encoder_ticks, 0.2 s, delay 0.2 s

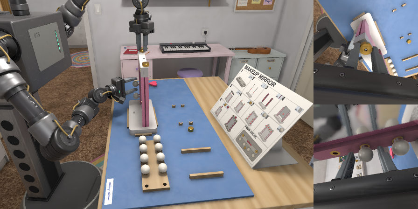R joints 37 17 -88 114 37 -32 -65, 468 105 952, 69 72 0, 0 0 -100, 50. L joints 137 8 -130 95 -55 45 55, 511 117 1135, 0 -1 -100, 87 -49 0, 25. Torso joints 713. Base. Camera 672 -888 1386, -8 87 -48, 100 9 0
2475,2238,1049,3350,2468,1681,1309,50,3612,2140,572,3125,1427,2561,2672,25,713,0,0,2048

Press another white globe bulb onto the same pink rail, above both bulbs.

2439,2241,1043,3392,2502,1674,1246,50,3612,2140,572,3125,1427,2559,2672,0,712,0,0,2048
